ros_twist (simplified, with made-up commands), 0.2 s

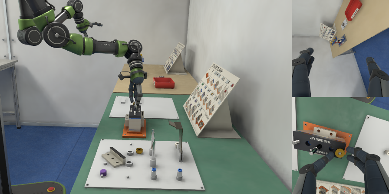R 583 -219 917, -1 1 -100, -8 100 1, 30, tips 0 -24 145, 12 23 147, -12 23 147. L 468 491 1169, 71 50 -50, -41 -28 -87, 126, tips 0 75 145, 12 -74 147, -12 -74 147. Base. Camera 297 -1366 1282, 27 92 -28, 96 -27 4

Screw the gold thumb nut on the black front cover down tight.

right_twist: {linear: {x: -0.001, y: 0.003, z: 0.000}, angular: {x: 0.01, y: 0.02, z: 1.79}}
right_gripper: {position: 0.031}
right_thumb: {thumb_x: 0.000, thumb_y: 0.000, thumb_z: 0.000}
right_index: {index_x: 0.000, index_y: 0.000, index_z: 0.000}
right_middle: {middle_x: 0.000, middle_y: 0.000, middle_z: 0.000}
left_twist: {linear: {x: 0.000, y: 0.000, z: 0.000}, angular: {x: 0.00, y: 0.00, z: 0.00}}
left_gripper: {position: 0.126}
left_thumb: {thumb_x: 0.000, thumb_y: 0.000, thumb_z: 0.000}
left_index: {index_x: 0.000, index_y: 0.000, index_z: 0.000}
left_middle: {middle_x: 0.000, middle_y: 0.000, middle_z: 0.000}
cmd_vel: {linear: {x: 0.000, y: 0.000}, angular: {z: 0.00}}
